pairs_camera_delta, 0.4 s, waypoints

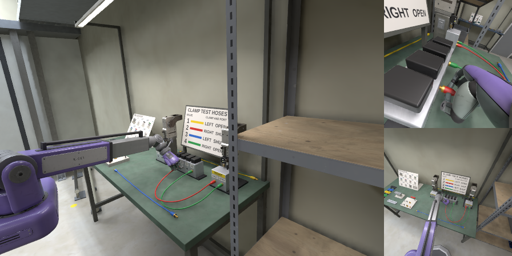R -79 260 1279, 32 82 47, 60 20 -77, 0, tips 17 36 103, 19 60 105, 7 32 70, -8 29 64, -17 31 56. Base. Camera 586, -6 -97 -24

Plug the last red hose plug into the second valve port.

position x=+8 y=-2 z=+7 rotation rx=+1.3 ry=+6.7 rz=+0.3 grip=+1 thumb thumb_x=+5 thumb_y=+21 thumb_z=-14 index index_x=+6 index_y=-22 index_z=-17 middle middle_x=+0 middle_y=+0 middle_z=+0 ring ring_x=-1 ring_y=+0 ring_z=-1 little little_x=+1 little_y=+0 little_z=+1 | base forward=+0 left=+0 turn_left=+0.0
